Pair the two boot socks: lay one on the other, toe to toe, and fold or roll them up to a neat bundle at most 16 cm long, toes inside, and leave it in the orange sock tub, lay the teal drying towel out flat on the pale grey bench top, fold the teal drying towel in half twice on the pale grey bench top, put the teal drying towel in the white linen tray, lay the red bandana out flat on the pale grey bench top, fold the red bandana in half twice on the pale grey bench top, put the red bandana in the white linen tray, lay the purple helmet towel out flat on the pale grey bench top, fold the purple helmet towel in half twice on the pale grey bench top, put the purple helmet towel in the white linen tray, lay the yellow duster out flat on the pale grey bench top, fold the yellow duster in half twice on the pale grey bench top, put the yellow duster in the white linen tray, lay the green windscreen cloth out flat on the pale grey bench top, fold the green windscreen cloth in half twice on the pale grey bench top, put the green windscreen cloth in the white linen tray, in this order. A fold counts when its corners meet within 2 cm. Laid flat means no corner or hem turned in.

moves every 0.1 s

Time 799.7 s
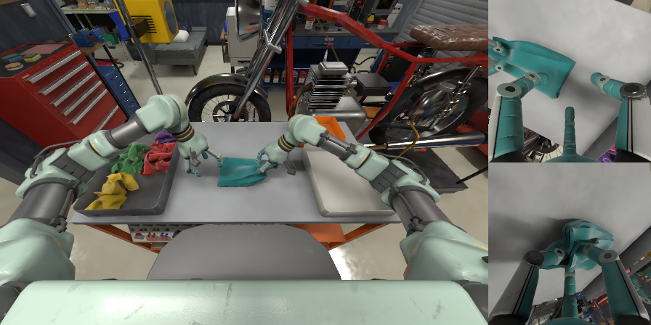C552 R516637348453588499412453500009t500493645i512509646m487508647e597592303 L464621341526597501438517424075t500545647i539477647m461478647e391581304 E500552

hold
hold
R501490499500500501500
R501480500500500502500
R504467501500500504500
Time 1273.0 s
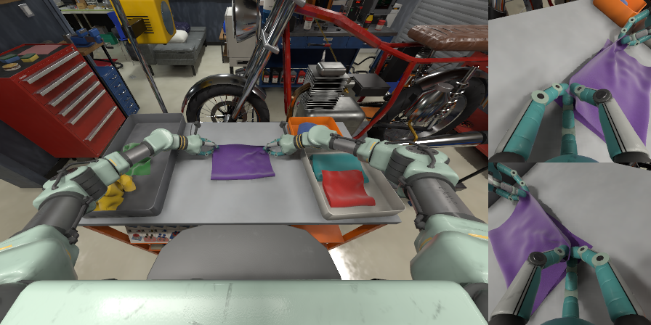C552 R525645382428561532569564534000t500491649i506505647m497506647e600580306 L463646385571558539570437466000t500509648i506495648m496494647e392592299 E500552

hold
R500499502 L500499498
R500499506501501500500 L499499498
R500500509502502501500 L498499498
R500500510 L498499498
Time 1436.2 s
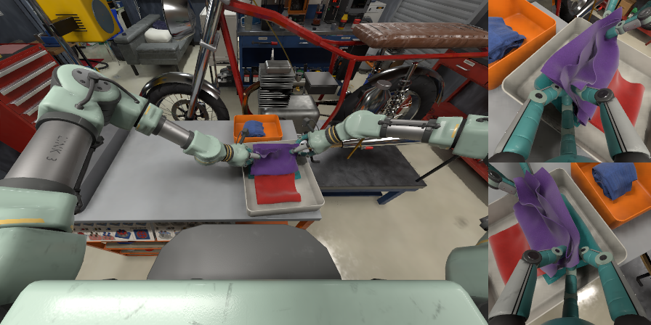C552 R549626361442577526573535559001t500489646i504506643m495506643e620551294 L509631357567563540574449456001t500511648i505495646m497493646e420544323 E500552

hold
hold
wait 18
R499500501497500499500 L498500500497500501500
R499502503494501498500 L498501502493498502500
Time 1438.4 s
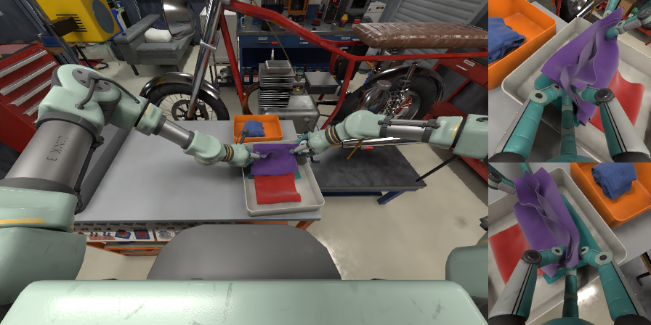C552 R549626361442577526574535558001t500489646i504506643m495506643e620550294 L509631357567563539574448457001t500511648i505495646m497493646e420544323 E500552

R499504507490503496500 L498502505488497504500
R499506510487505494500 L498504507484495505500
R499507512484506493500 L499504508481495506500
R499508512483506493500 L498505509480494507500
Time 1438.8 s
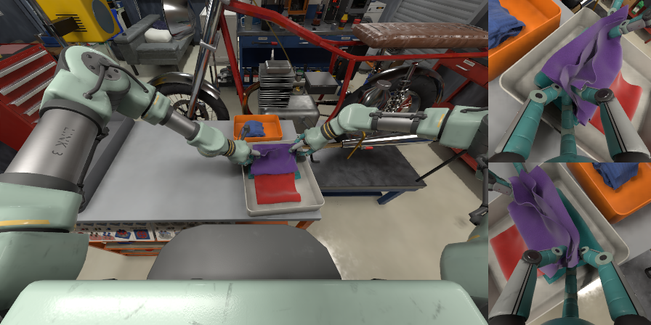C552 R549628364447583518578538550001t500489646i504506643m495506643e614549300 L509633359562571532578446468001t500511648i505495646m497493646e429537324 E500552

R499509511483505493500 L498506509480494507500
R499509511483505493500e469511526 L498507509480494507500
R499511510483504493500e467518524 L499508508480496506500
R499512510482504494500e463524525 L498508508480497506500
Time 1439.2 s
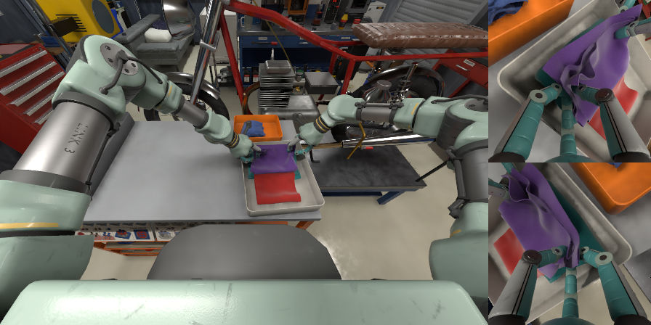C552 R548632368453588506583541539001t500489646i504506643m495506643e605551308 L509635362556580520583446484001t500511648i505495646m498493646e437535324 E500552

R499513510481503494500e457528526 L498509508479498505500
R499513509481502495500e452531525 L497509508480498505500
R499512507484501496500i488490491e453530522 L497509506482499504500
R499509504488501497500e460525517 L496506504487499504500
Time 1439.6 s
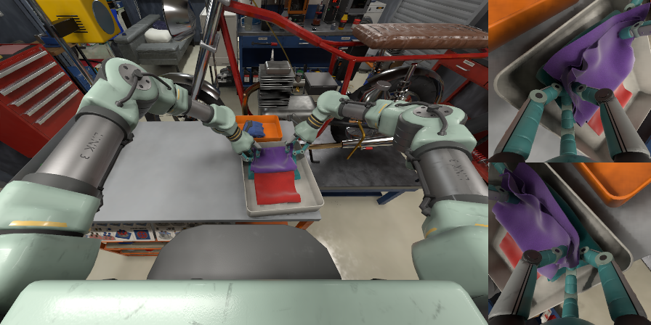C552 R548638372459590487586543526001t500489646i504506643m495506643e592560315 L509640365551586501586449500001t500511648i506496646m498493646e439544326 E500552

R500504501493500498500 L496503502492500503500
L496502499496500502500
hold
hold
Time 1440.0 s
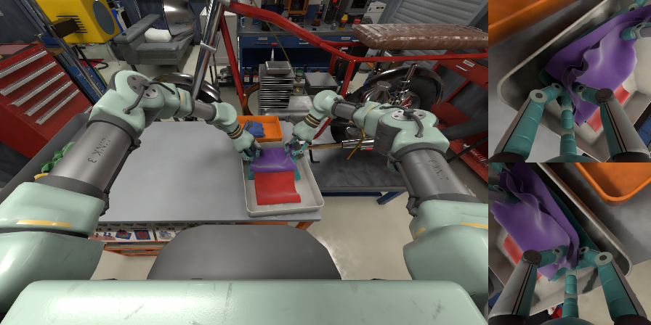C552 R548639372460590481587543523001t500489646i504506643m495506643e587563317 L509641365549587495587451504002t500512648i506496646m498493646e440548326 E500552

hold
hold
hold
hold
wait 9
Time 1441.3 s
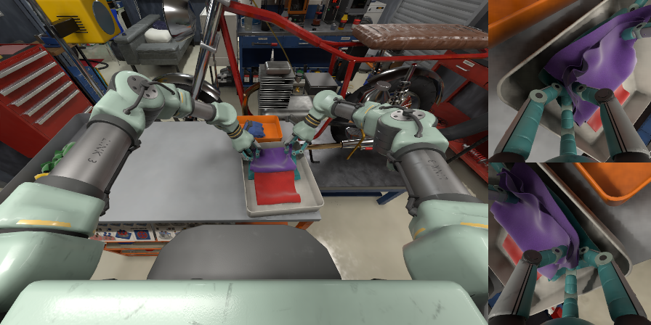C552 R548639372460590481587543523001t500489646i504506643m495506643e587564317 L509641366549587495587451504001t500512648i506496646m498493646e440548326 E500552

Lt500498497i503499500m495503500
Lt500505499i504498500m493502500
Lt500505499
L498499497t500505498m494501500
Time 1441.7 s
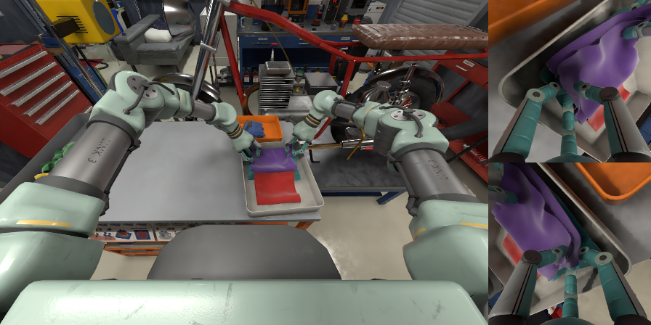C552 R549639372460590481587543523001t500489646i504506643m495506643e587564317 L508641366549587495587451504009t500517648i509494646m493494646e440548326 E500552

Lt500506499
Lt500506498
Lt500508500m499500501
Lt500509500
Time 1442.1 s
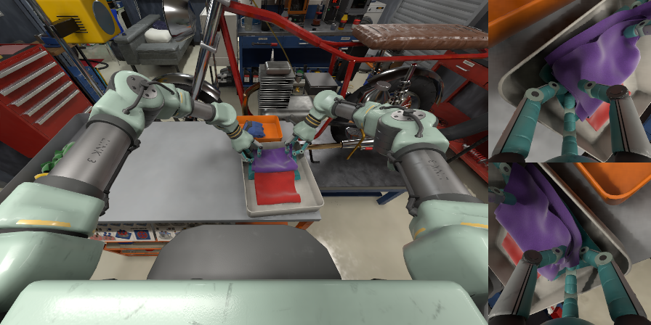C552 R549639372460590481587543523001t500489646i504506643m495506643e587564317 L508641365549587495587452504015t500523646i510494646m490494646e440548326 E500552

Lt500510501
hold
hold
Lt500501500
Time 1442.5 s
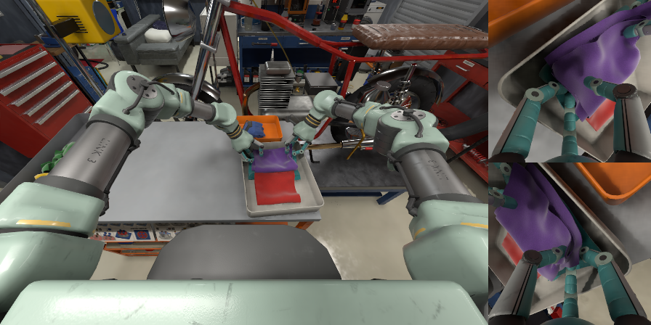C552 R549639372460590481587543524001t500489646i504506643m495506643e587564317 L508641365549587495587452503022t500534647i510494646m490494647e440548326 E500552

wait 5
L499498498
hold
hold
hold
Rt500498499i506500504m495500503
Rt500495499
Rt500495499
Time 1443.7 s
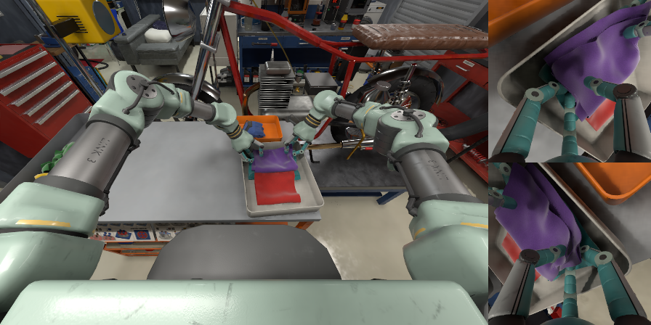C552 R549639372460590481587543524007t500485645i508506646m492506645e587564317 L508641365549587495587452503022t500534647i510494646m490494647e440548326 E500552

Rt500493500
Rt500491501
Rt500490501
Rt500490501
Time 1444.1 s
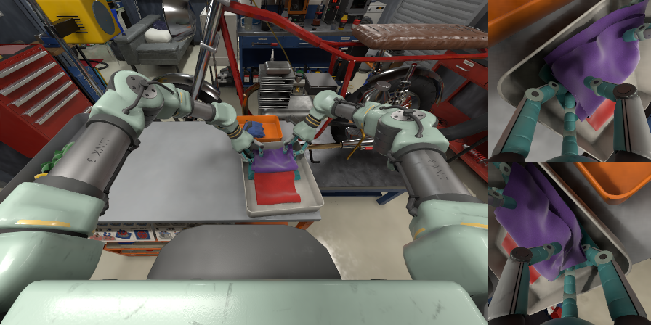C552 R549639372460590481587543524015t500475646i509505647m490506646e587564317 L508641365549587495587452503022t500534647i510494646m490494647e440548326 E500552

Rt500489501
hold
hold
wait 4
R498498497
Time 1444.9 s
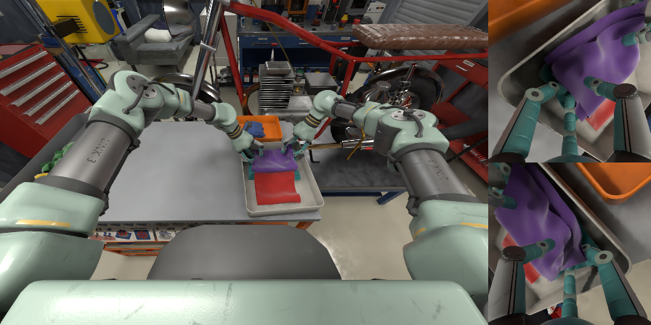C552 R549639372460590481587543524022t500466647i509505647m490506646e587564317 L508641365549587495587452503022t500534647i510494646m490494647e440548326 E500552

hold
hold
hold
R500499497500501498500 L497499498500500501500e499507500
R502500497500501497500 L496500499500499502500e500507500
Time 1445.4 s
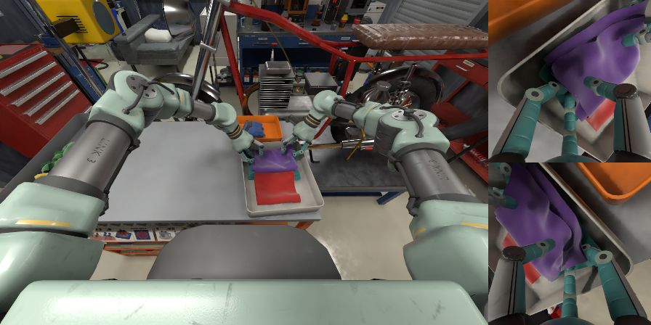C552 R548639372461590481587543523022t500466647i510505647m490506646e587563317 L508641365548587495587452503022t500534647i510494646m490494647e440548326 E500552

R504501497501501494500 L493502499499499504500e502507500
R505500498502501493500e498502500 L491502499499499506500e506504500
R506499498502502491500e498499501 L490500499499499508500e508501500
R507498498502502490500e498498501 L489499499499498509500e508499500
